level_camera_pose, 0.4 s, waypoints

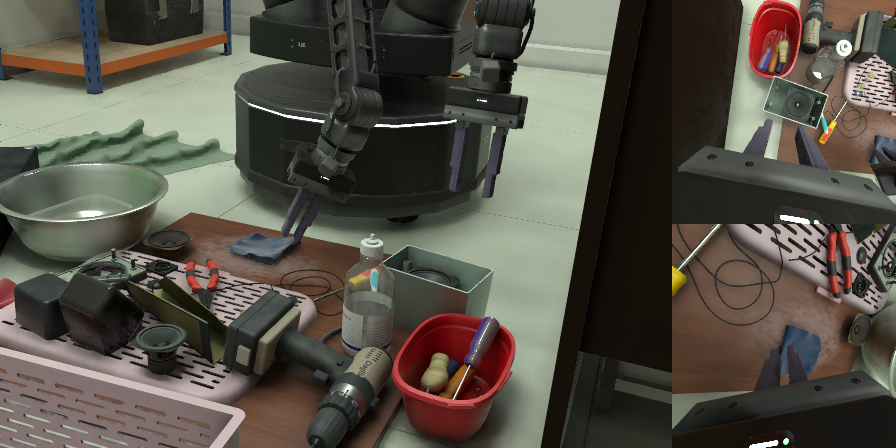R -60 544 1238, -41 91 6, -91 -40 -13, 14. L 220 381 1057, -10 98 -18, -89 0 46, 40. Camera 615, 1 39 92, 100 -3 0
R485636560459591506409460487014 L555595514490598482411500546040

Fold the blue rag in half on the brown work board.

R482636561476597499420480444014
